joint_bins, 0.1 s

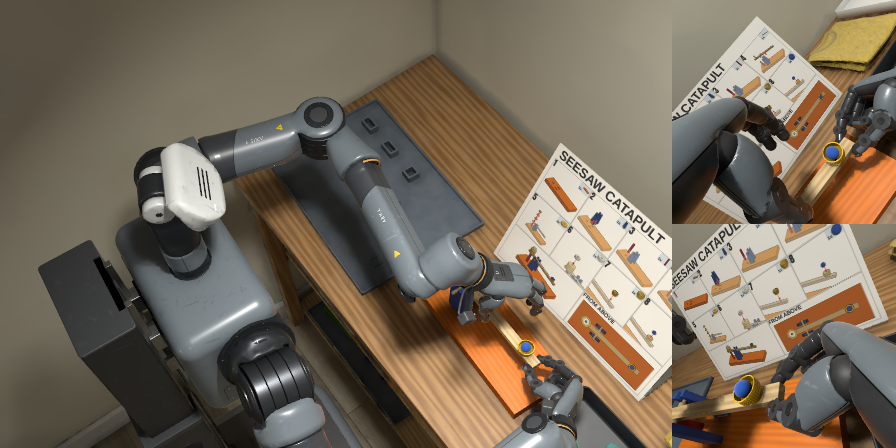R joints -11 52 11 104 107 -56 26, 508 -336 113, 2 93 -37, 97 -11 -23, 6, tips 17 29 123, 24 58 125, 6 45 63, -14 43 56. L joints 94 11 -81 91 54 -76 85, 499 -253 215, 0 -1 -100, -94 35 -1, 70, tips 17 -3 124, 28 -90 125, 6 -90 124, -13 -40 67. Torso joints 631. Camera -1 -751 1562, 21 52 -83, 85 -52 -11

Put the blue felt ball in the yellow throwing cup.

128 128 128 128 128 128 128 0 128 128 128 128 128 128 128 128 128 128 128 128 125 139 129 143 125 122 135 186 128 128 128 128 128 128 128 128 128 128 128 128 128
